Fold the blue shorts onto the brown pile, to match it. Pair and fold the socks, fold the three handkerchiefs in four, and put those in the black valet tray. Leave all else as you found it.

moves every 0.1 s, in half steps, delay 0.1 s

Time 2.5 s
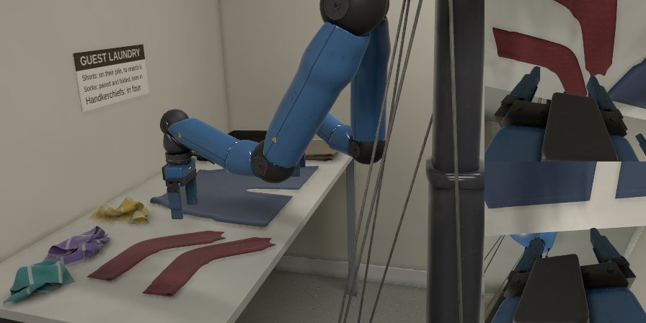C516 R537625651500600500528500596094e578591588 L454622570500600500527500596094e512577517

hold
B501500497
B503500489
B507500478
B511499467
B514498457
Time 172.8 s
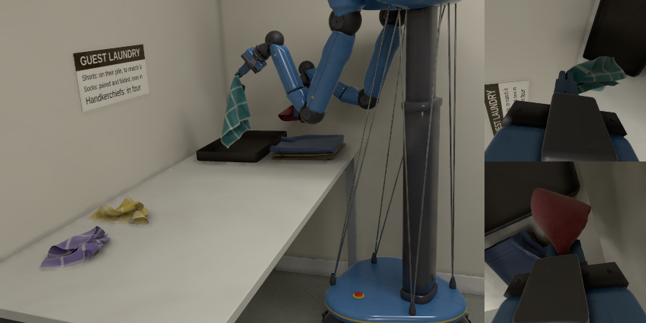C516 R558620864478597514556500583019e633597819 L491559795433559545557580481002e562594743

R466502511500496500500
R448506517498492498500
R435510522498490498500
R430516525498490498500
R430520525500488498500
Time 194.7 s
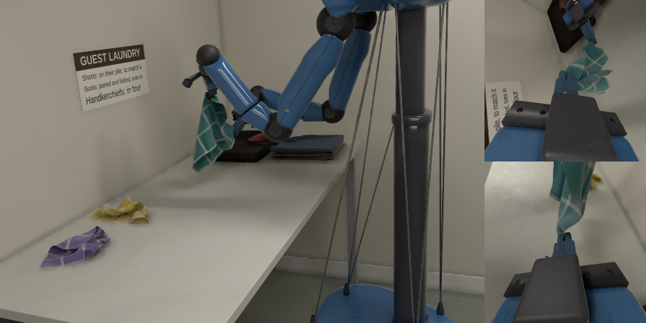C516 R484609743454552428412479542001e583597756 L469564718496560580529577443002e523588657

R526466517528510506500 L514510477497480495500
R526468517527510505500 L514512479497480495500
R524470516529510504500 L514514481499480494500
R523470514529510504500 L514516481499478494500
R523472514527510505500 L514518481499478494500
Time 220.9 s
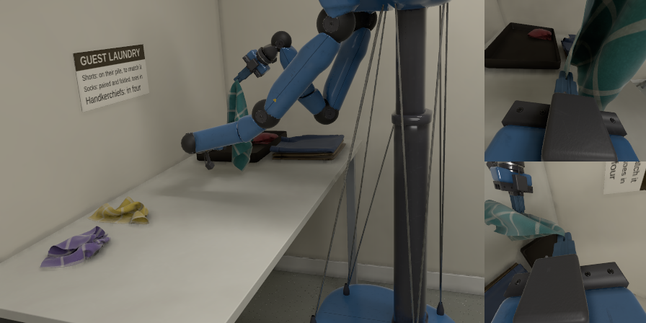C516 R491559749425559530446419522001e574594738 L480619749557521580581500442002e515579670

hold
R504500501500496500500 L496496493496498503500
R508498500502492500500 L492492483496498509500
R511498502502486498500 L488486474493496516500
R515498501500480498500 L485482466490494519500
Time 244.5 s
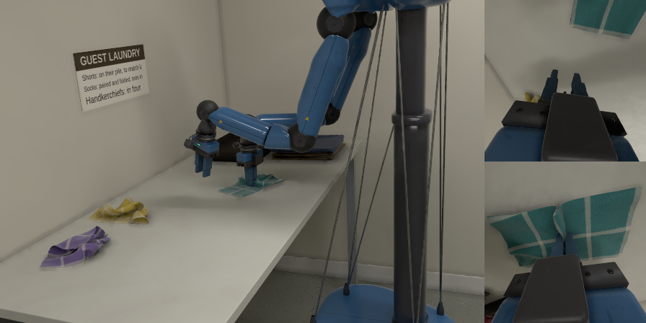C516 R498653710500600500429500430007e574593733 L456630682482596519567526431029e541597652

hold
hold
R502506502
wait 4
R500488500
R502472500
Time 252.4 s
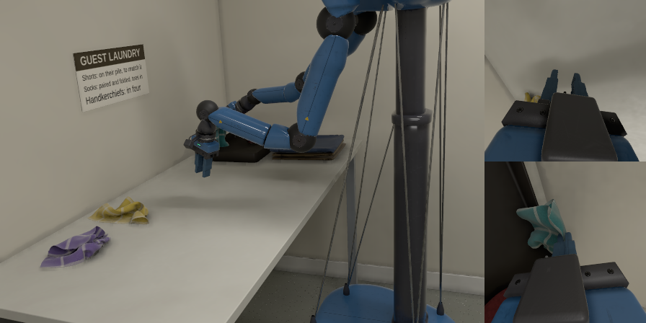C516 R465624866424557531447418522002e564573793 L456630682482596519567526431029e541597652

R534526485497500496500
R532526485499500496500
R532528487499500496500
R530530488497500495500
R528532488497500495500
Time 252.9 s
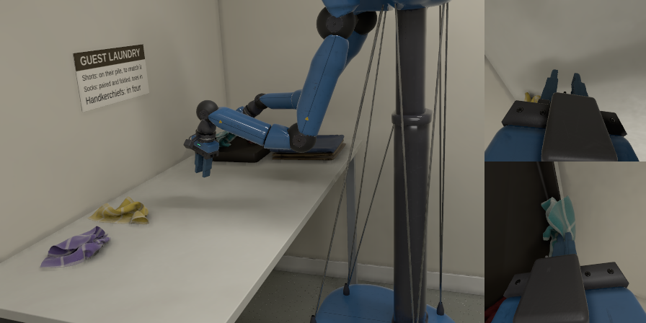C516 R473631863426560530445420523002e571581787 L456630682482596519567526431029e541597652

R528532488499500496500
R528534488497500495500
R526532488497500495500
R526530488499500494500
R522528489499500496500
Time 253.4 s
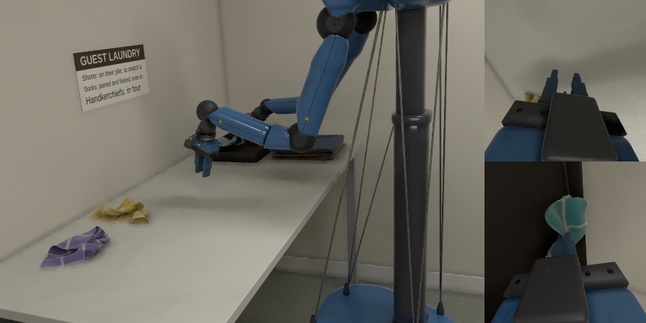C516 R481640860429564529441423525002e575585784 L456630682482596519567526431029e541597652

R517522492497500496500
R511516496
R506508499
hold
hold
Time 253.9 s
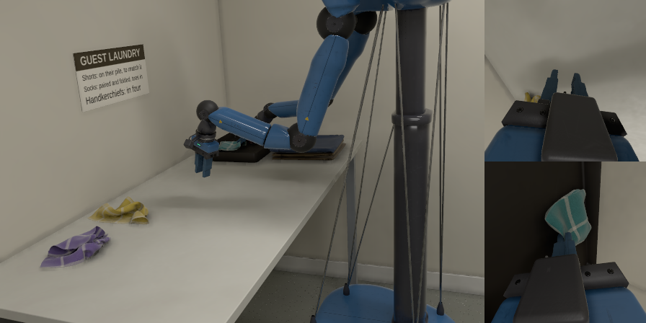C516 R486646857431567528438426526002e577586783 L456630682482596519567526431029e541597652

hold
R504502497
R507504496
R509506496
R510506498502500498500
R510506498
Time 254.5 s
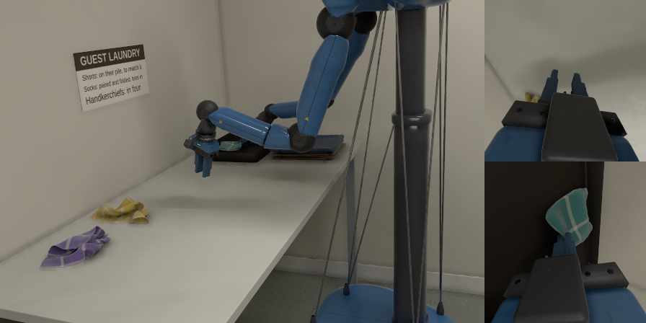C516 R487647857431567528439425526002e578587782 L456630682482596519567526431029e541597652

R509506496
hold
hold
hold
hold
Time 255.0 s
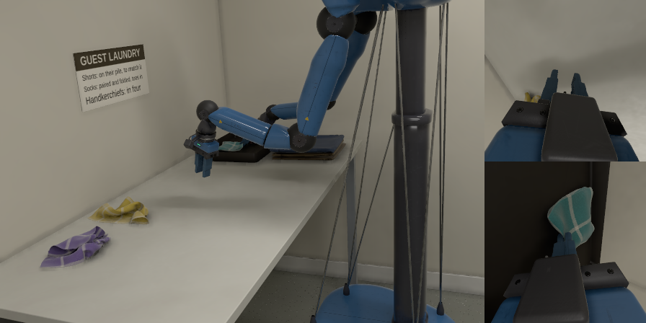C516 R489648856432567528438426525002e579588781 L456630682482596519567526431029e541597652

R500496500500500500515
R500494500500500500517
R500494500
R500492500
R500492500
R504494497
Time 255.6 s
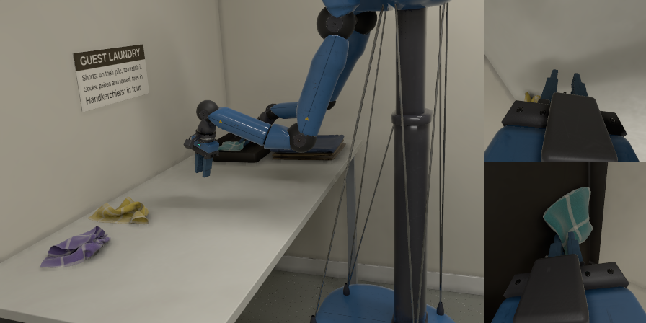C516 R489647856432567528438426525013e579588781 L456630682482596519567526431029e541597652

R515496493
R528496488
R538488484
R543476483498500498505
R541454483496500493500
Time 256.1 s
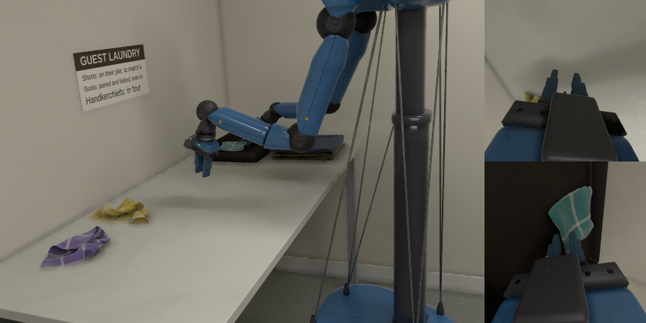C516 R494645854432567528438426525019e584592777 L456630682482596519567526431029e541597652

R534436487496500491509
R525432491496500489500
R519438492494500489505
R511450496496498491500
R506466499496498493500
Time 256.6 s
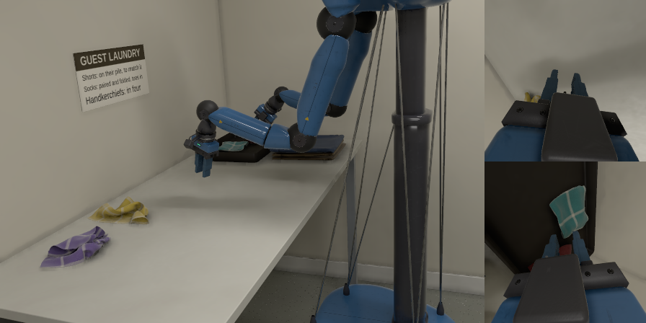C516 R503631851437573526432432528029e589594773 L456630682482596519567526431029e541597652

R502482500
hold
R500498500
hold
R500498498
R501494494496500499500 L499498494502494500500
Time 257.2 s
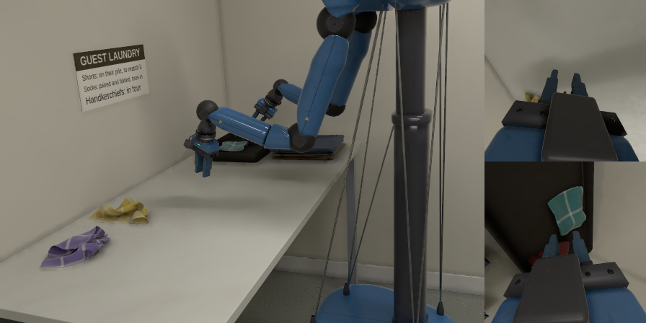C516 R504625850440576524429435529029e588594774 L456630682482596519567526431029e541597652

R503490487490498500504 L495496487506488499500
R502482479484494501500 L491494477509482496500
R503478473480492500500 L490492471511476496504
R503476467477492499500 L487492468513470495500
R502478459473492499500 L485494466515468495500
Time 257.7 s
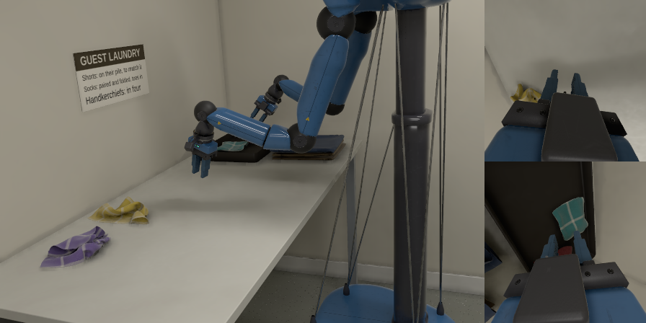C516 R504621845439579511428440534033e587593776 L454629677481595523578529445029e540597651

R499478455473492499500 L484494462516468497500
R499478455473492499500 L484494460516468497500
R499480453471490500500 L484496460515468495500
R498482451471490500500 L484498460515468495500
R496486450473492499500 L484498460515468495500
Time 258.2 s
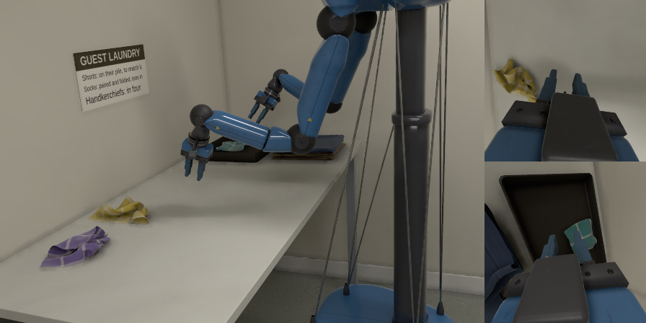C516 R504615832440579485424450543033e585591779 L449627666476592531592531477033e539597646

R495488448473492499500 L483498459515468495503
R495490446473490499500 L483498459515468495500
R493490444473490499500 L483498459515468495500
R492494442471492500500 L483500457515468495500
R492498442469492500505 L481500457515468495496
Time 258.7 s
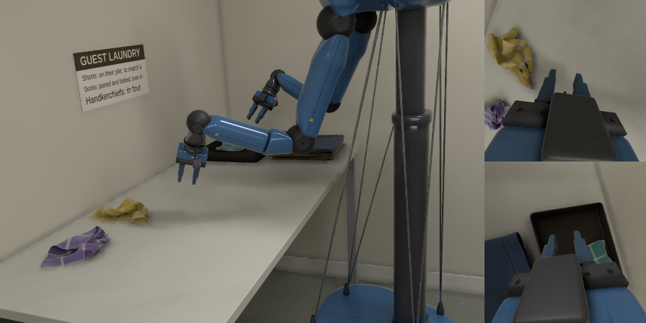C516 R503612817443572461420463547033e584591780 L444627655471588536596527511036e539596642

R491500438469490500500 L479502457516468497500
R489500437467490501503 L479504455513468495500
R488500433467490499500 L475506456513468495500
R488500431467488499500 L473510457515468495500
R485502428467488501500 L471512457515468495500
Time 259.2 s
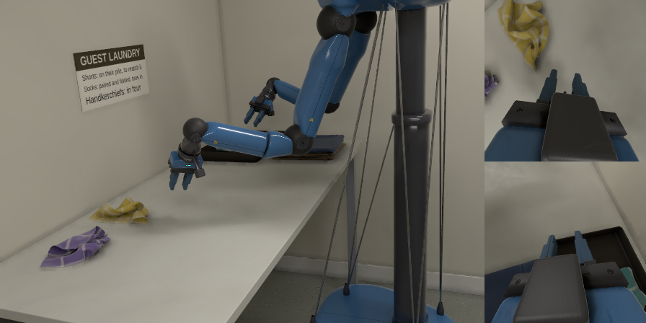C516 R500612800448557436416478549036e583591778 L438629642463584539588519543032e537595638

R484502424467490501500 L468512455516468497500
R483504420467490501500 L466514456516468497500
R482506422467490501503 L466516456515468495504
R482506424469490500500 L469516457513470495500
R483506430473492499500 L472514461511474496500
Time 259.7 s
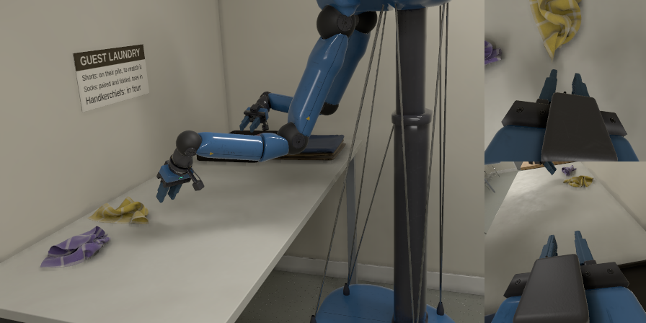C516 R495614778456534417411493545036e580592773 L429633630455580539571506570032e532593633

R486506444477494499500 L477512468510478498500
R490504461484496499500 L483508479506484499497
R496500480
L500498498500498500500
L502498500
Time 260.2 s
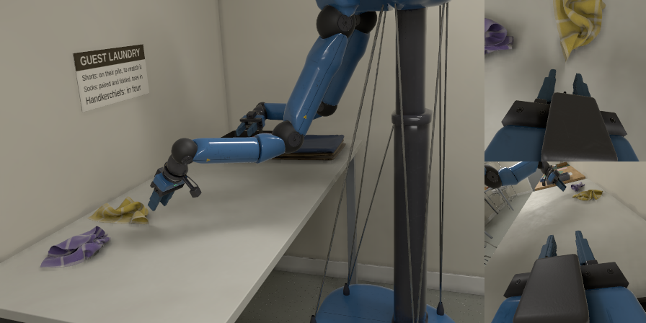C516 R493615767460521411409500541039e579592770 L424635624451579537560500580036e528591630

hold
hold
hold
L495500505495502497500
L488500511491504494500
L483502518486506491500
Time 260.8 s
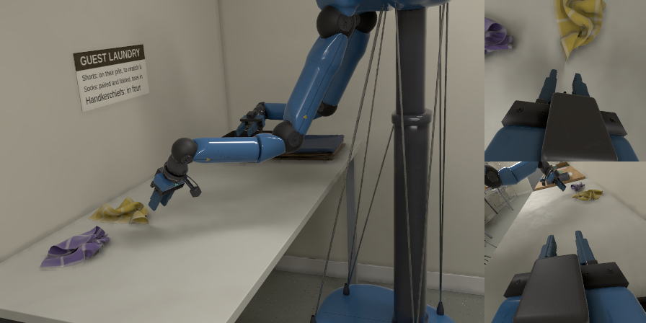C516 R493615767460521411409500541039e579592770 L424635624452580536561501579033e528590630

L480506522483506487500
L478510523479508486500
L478514521476510484500
L479518519476508484500
L481520516476508484500
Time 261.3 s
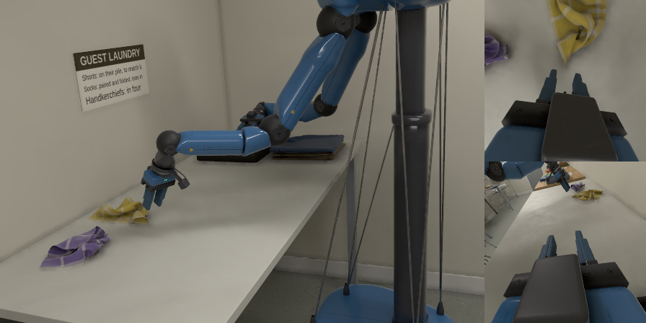C516 R493615767460521411409500541039e579592770 L419637629463589526566506575033e517584633

L484524513479508486500
L486526511483506489500
L488534509491504494500
L489540506
L493538504
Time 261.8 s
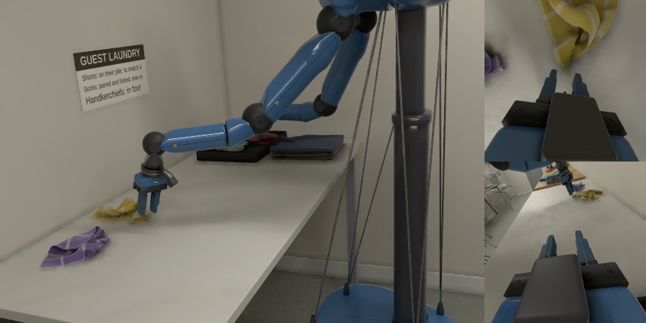C516 R493615767460521411409500541039e579592770 L414645634476597510572511568033e506576637

L496526503
L498512500
hold
hold
hold
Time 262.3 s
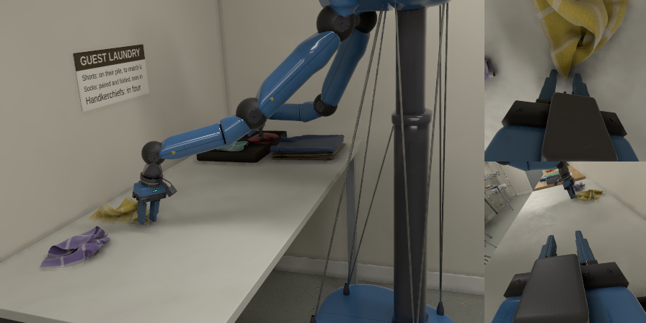C516 R493615767460521411409500541039e579592770 L413652634476597510572511568033e503572637

L502500500
R500500500 L502500500500500500493
L502500500498498500500
L502500502
L502500502
hold
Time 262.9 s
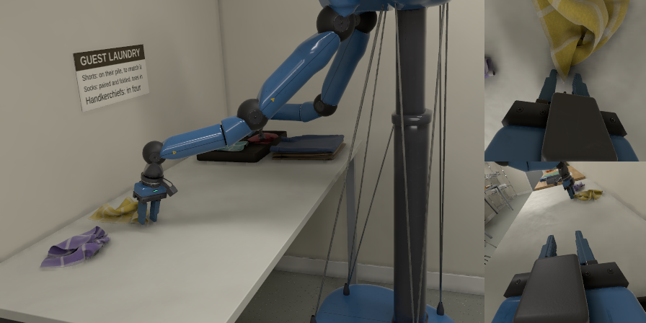C516 R493615767460521411409500541039e579592770 L413652634476597509572511569033e504573638

L500498500500500500491
hold
L500500500
L500500500500500500492
hold
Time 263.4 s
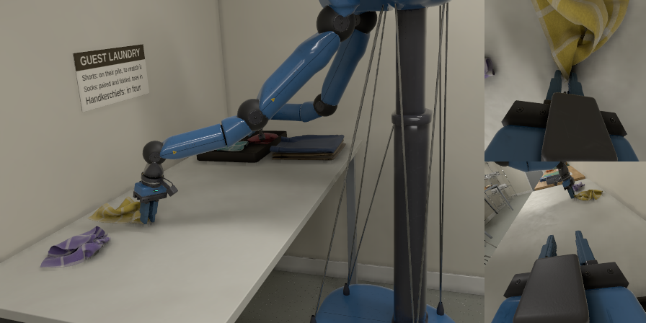C516 R493615767460521411409500541039e579592770 L413652634476597509572511569017e504573638

L500500500
hold
hold
L502500500500500500496
hold
L500500500500500500504
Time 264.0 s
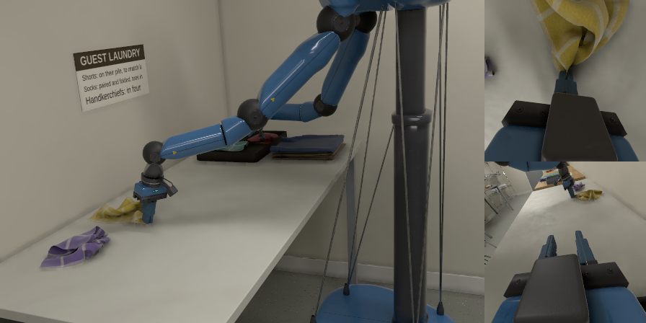C516 R493615767460521411409500541039e579592770 L413652634476597509572511569002e503573638

hold
hold
hold
L502500500500500500495
hold
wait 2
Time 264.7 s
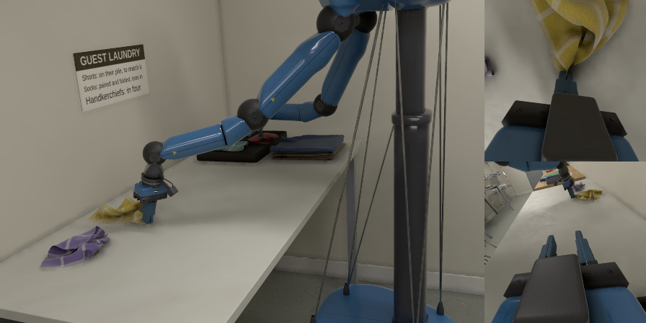C516 R493615767460521411409500541039e579592770 L413652634476597509572511569002e503573638

hold
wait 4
L503484504501502504500
L507468507502504508500
L515450511502508512500
L520434516501510516500
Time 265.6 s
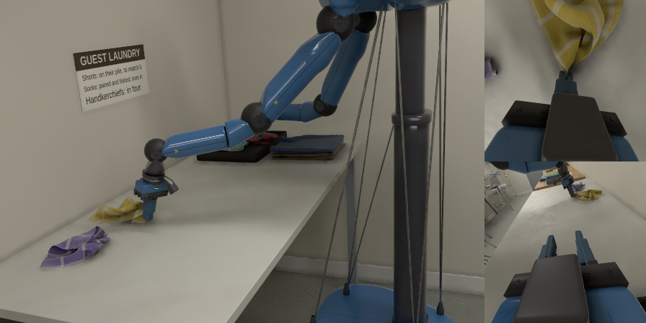C516 R492615767460521411409500541039e579592770 L414649635473596510572513568002e507577638

L523424522502510518500
L524420526502510518500
L523420530502510518500
L521422534501508516500
L522422538501508516500
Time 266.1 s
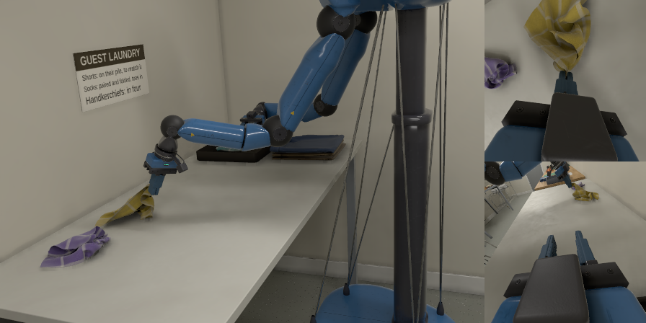C516 R493615767460521411409500541039e579592770 L420628641459590514575525561002e522588641

L523420542501508516500
L525422544501508516500
L523424544501510516500
L524428546499510516500
L526430548499508516500
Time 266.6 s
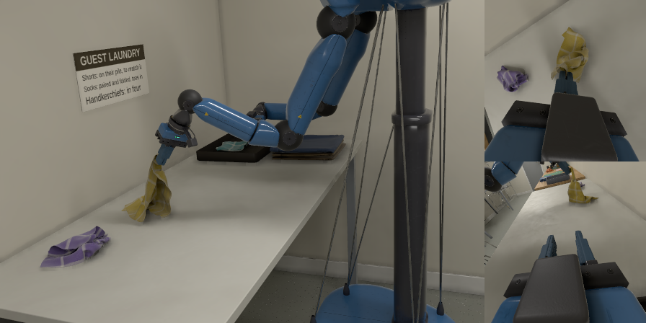C516 R493615767460521411409500541039e579592770 L425609651448583517575535556002e530593644

L529434549501508516500
L529436551503508514500
L531438553500506512500
L532438555500506510500
L533438559500506510500
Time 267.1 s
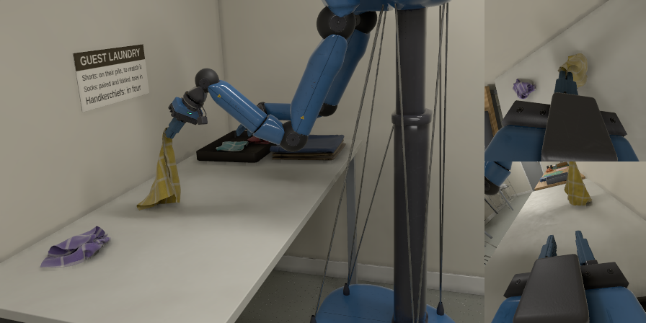C516 R493615767460521411409500541039e579592770 L434588667437574522572547550002e534594648

L535438560500506510500
L537442562502506510500
L538446564502506510500
L540450565500506510500
L540456567500506510500
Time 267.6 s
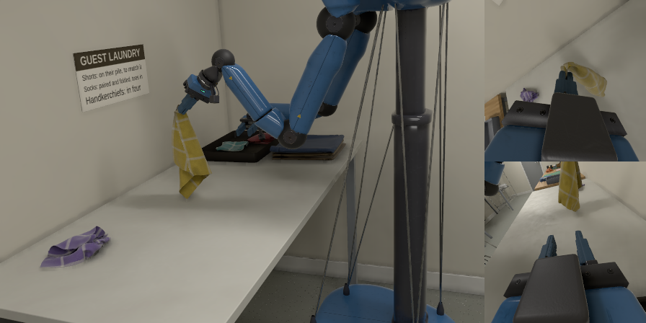C516 R493615767460521411409500541039e579592770 L444572684431568526570554547002e534594655

L540464567500506510500
L541470569500506510500
L543474569502504508500
L543478571
L544482573500502502500
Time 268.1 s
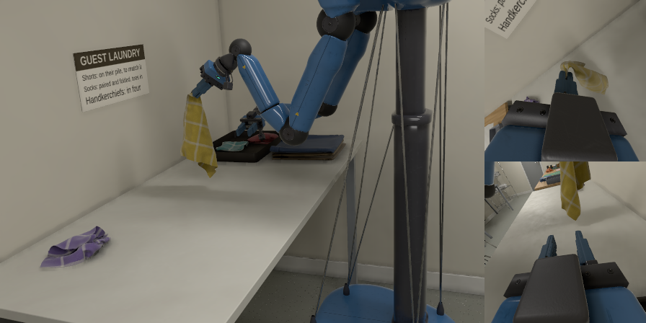C516 R493615767460521411409500541039e579592770 L455562703426561529567560544002e536593664

L546484574500502502500
L543488571500502502500
L540492565500502502500
L531494551500502502500
L521496534
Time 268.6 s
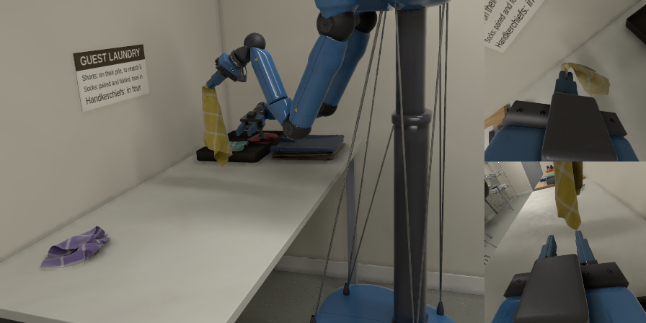C516 R493615767460521411409500541039e579592770 L467559722426559530566561543002e540592675

L512500518
hold
hold
hold
hold
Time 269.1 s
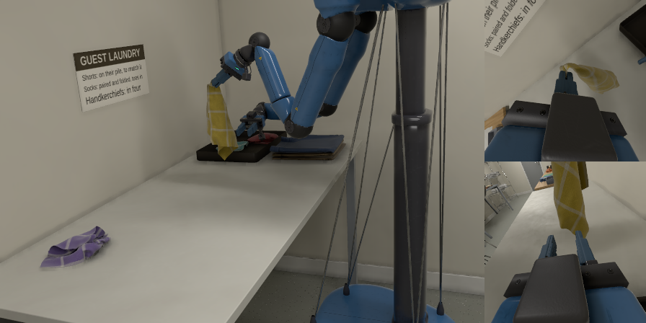C516 R493615767460521411409500541039e579592770 L470558727425559531566561543002e542591677

hold
hold
hold
hold
hold
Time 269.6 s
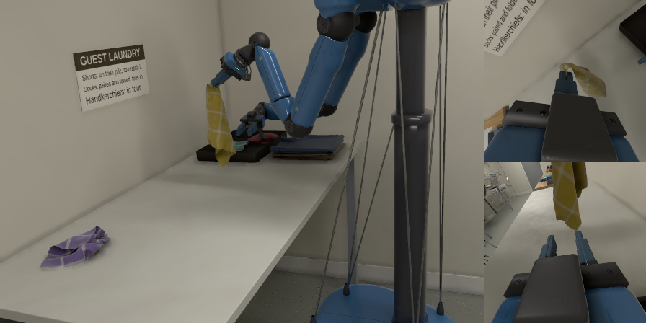C516 R493615767460521411409500541039e579592770 L470558727425559531566561543002e542591677

hold
hold
hold
hold
hold
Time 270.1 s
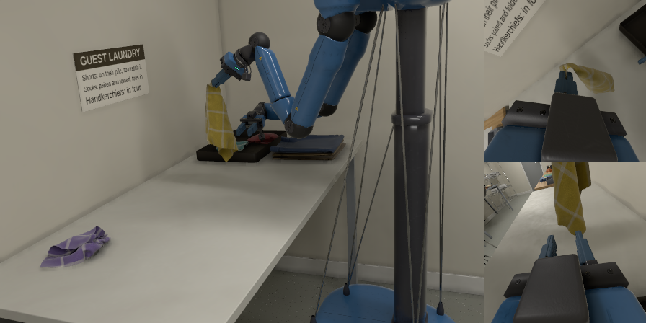C516 R493615767460521411409500541039e579592770 L470558727425559531566561543002e542591677

hold
hold
hold
hold
hold
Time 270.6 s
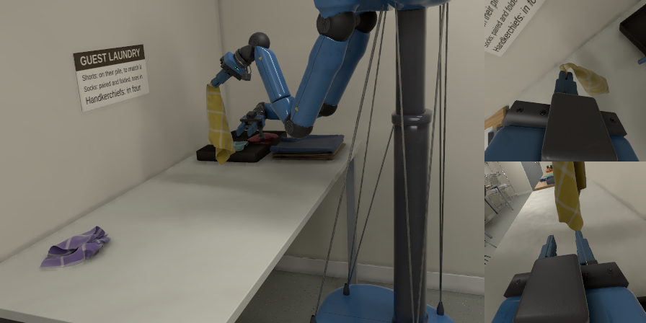C516 R493615767460521411409500541039e579592770 L470558727425559531566561543002e542591677

hold
hold
hold
hold
hold
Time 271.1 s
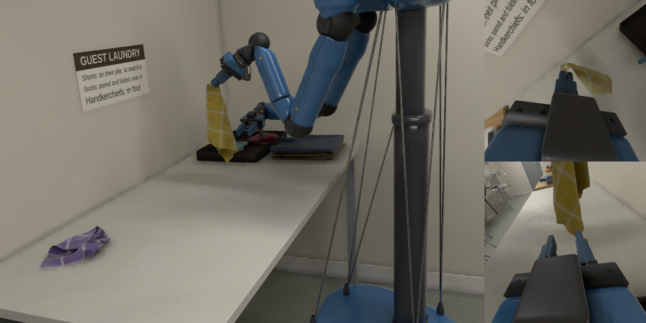C516 R493615767460521411409500541039e579592770 L470558727425559531566561543002e542591677

hold
hold
hold
hold
hold
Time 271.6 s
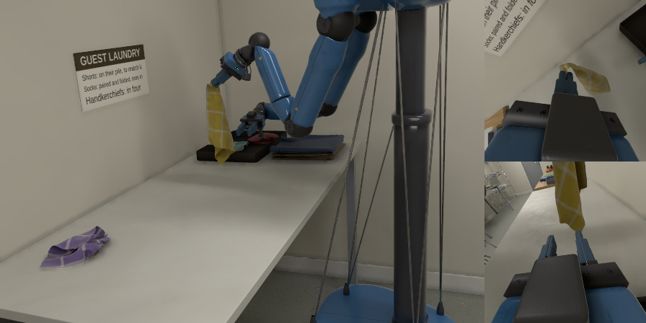C516 R493615767460521411409500541039e579592770 L470558727425559531566561543002e542591677

hold
hold
hold
hold
hold
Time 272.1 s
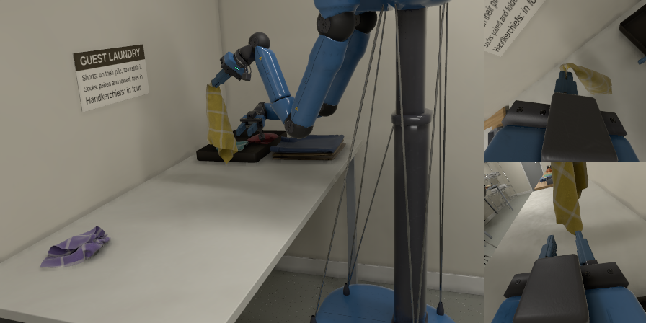C516 R493615767460521411409500541039e579592770 L470558727425559531566561543002e542591677

hold
hold
hold
hold
hold
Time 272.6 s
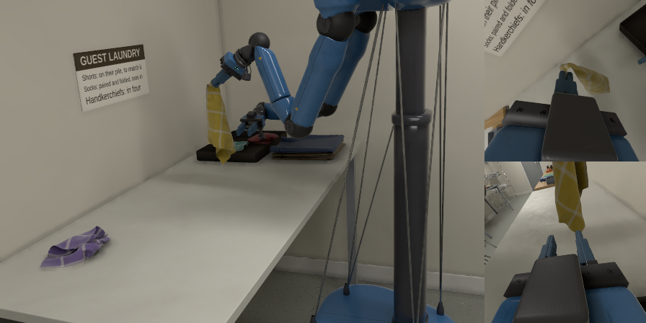C516 R493615767460521411409500541039e579592770 L470558727425559531566561543002e542591677

hold
hold
hold
hold
hold
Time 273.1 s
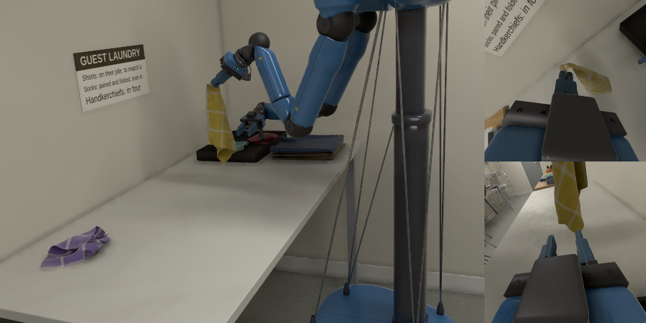C516 R493615767460521411409500541039e579592770 L470558727425559531566561543002e542591677

hold
hold
hold
hold
hold
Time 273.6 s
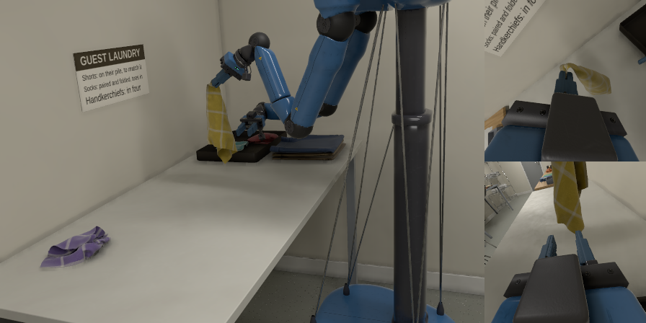C516 R493615767460521411409500541039e579592770 L470558727425559531566561543002e542591677

hold
hold
hold
hold
hold
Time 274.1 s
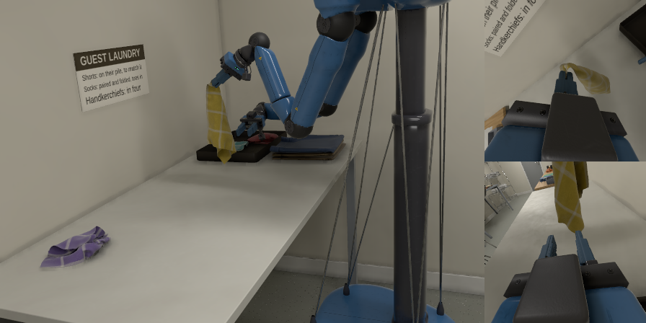C516 R493615767460521411409500541039e579592770 L470558727425559531566561543002e542591677

hold
hold
hold
hold
hold
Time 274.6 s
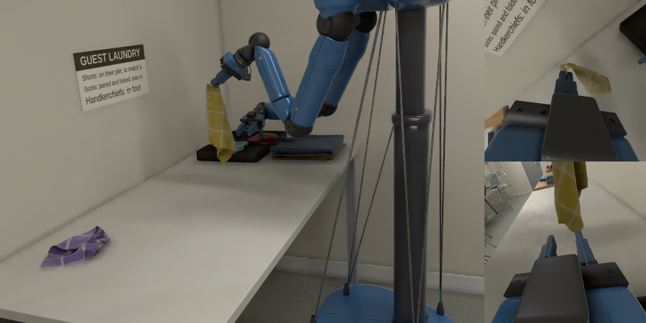C516 R493615767460521411409500541039e579592770 L470558727425559531566561543002e542591677

hold
hold
hold
hold
hold
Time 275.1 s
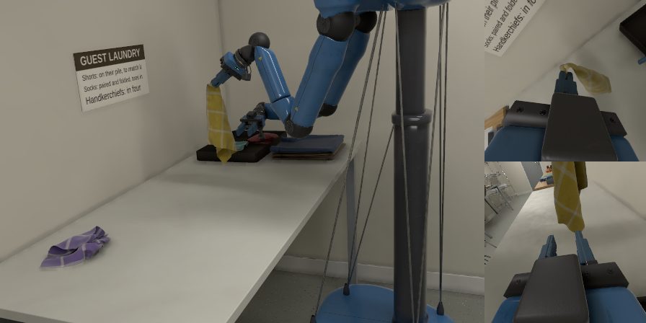C516 R493615767460521411409500541039e579592770 L470558727425559531566561543002e542591677

hold
hold
hold
hold
hold
